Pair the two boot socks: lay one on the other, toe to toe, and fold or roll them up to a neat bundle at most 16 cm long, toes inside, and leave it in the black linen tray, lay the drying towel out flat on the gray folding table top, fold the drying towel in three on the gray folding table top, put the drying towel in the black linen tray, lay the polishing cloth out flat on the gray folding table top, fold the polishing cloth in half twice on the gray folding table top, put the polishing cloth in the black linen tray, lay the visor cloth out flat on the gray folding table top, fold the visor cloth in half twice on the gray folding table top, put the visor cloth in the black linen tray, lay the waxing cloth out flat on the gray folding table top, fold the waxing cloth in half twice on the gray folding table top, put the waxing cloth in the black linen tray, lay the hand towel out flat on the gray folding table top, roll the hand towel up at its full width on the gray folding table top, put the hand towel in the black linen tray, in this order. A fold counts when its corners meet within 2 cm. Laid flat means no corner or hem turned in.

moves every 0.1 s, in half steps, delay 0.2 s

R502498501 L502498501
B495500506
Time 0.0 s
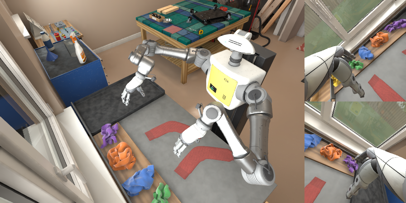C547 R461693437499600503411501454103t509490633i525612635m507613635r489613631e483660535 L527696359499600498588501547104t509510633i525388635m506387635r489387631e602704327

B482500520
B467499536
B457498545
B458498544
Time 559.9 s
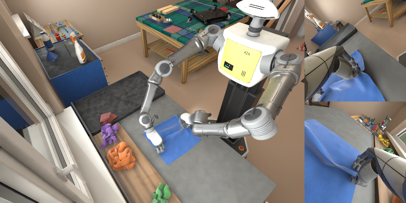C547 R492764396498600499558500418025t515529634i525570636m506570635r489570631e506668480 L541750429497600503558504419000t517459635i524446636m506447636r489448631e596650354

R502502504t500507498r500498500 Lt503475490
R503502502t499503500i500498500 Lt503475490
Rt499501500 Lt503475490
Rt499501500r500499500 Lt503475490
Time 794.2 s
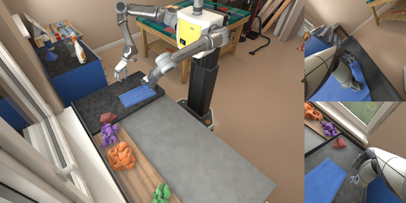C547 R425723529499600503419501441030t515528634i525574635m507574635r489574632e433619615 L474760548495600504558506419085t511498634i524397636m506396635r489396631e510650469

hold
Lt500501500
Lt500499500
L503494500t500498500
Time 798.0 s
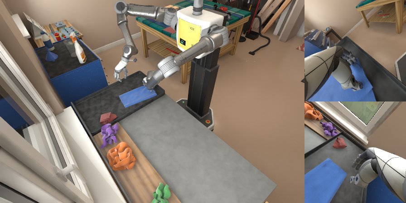C547 R425723529499600503419501441030t515528634i525574635m507574635r489574632e433619615 L476760543498600501545502411071t511493634i525405636m506406635r489405632e514654463

Lm500499501
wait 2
L504504498t500503500i500497500m500494501r500496500
L505504493t499507499i500493499m500491500r500494500
L507504490t499508499i500492499m500490500
Lt499508499i500494499m500491500
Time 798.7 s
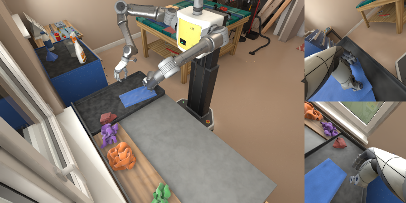C547 R425723529499600503419501441030t515528634i525574635m507574635r489574632e433619615 L476760543498600502545503411072t511493634i525405636m507406635r489404632e514654463

Li500498500m500492501
L503502500i500501501
hold
Lt500502500i500502500
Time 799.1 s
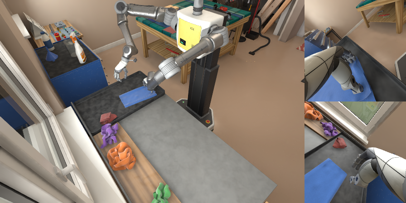C547 R425723529499600503419501441030t515528634i525574635m507574635r489574632e433619615 L476760542498600502545503411086t510500633i525397635m507399635r489399632e515655462

hold
Lt500495501i500501500m500499500r500502500
Lt501489501i500503501m500502500r500504500
Lt501486501i500505501m500504500
Lt500490500
Lt500494500i500504500m500504500r500502500
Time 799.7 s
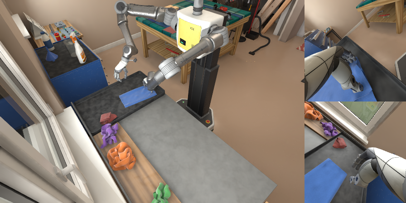C547 R425723529499600503419501441030t515528634i525574635m507574635r489574632e433619615 L476760542498600502545503411081t511496634i525400636m507398635r489402632e515655462

Lt500498500r500504500
Lm500504500r500504500
Lr500504500
Lt499500500
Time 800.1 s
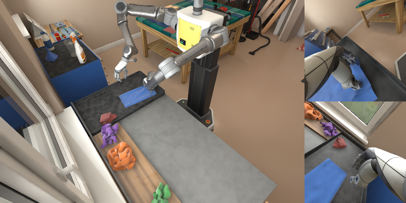C547 R425723529499600503419501441030t515528634i525574635m507574635r489574632e433619615 L476760542498600502545502411071t512490634i525403636m507401635r489405632e515654462

hold
hold
Lt500501500
hold
hold
Lt500501500
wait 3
L505504496t500502500
L506504492t499504500i500498500m500500501r500497500
L508502489t499507500i500496500m500497501r500492500
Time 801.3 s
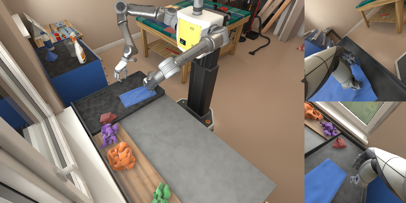C547 R425723529499600503419501441030t515528634i525574635m507574635r489574632e433619615 L476760542498600502545502411071t512490634i525404636m507403635r489408632e515654462

Lt499508500i500496500m500496501r500490500
Lt499507500i500497500m500498500
L504504498i500498500m500499500
Lt499504499i500498499
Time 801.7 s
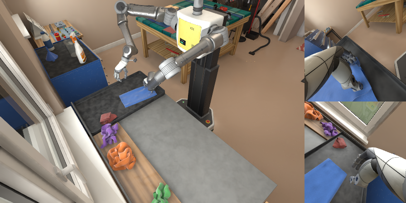C547 R425723529499600503419501441030t515528634i525574635m507574635r489574632e433619615 L477760541498600502545503411080t511496634i525400636m507399635r489401632e516654461

Lt500501500i500499500m500501500r500501500
Lt500493500i500503500m500503500r500505500
Lt500487501i500507501m500504500r500506500
L505502496t500490501i500505501m500503501r500503500
L507502490t499501500i500498500m500498500r500495500
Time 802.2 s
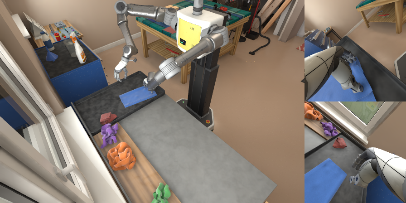C547 R425723529499600503419501441030t515528634i525574635m507574635r489574632e433619615 L477760541498600502545503411082t511498634i525400636m507399635r489401632e516655461

L507504490t498511499i500492499m500493500r500490500
Lt498513499i500491499m500492500r500491500
Lt498512498i500493499m500494500
Lt499509499i500495500m500495501
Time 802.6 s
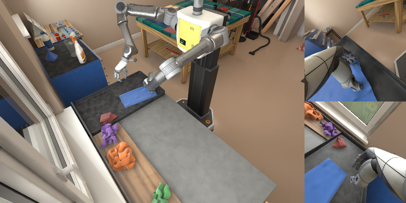C547 R425723529499600503419501441030t515528634i525574635m507574635r489574632e433619615 L477760540498600502545502411085t511498634i525397636m507397635r489396632e516654460

Lt499508499i500497500m500494501
Li500499500
Lm500498500
L504502498t500499500
